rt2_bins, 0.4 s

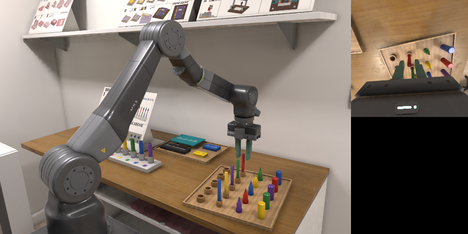R 650 -176 95, 0 0 -100, 0 -100 0, 28. Base. Camera -267 -615 529, 74 61 -27, 63 -78 -4

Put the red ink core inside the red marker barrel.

0 128 129 128 128 128 128 201 128 128 128
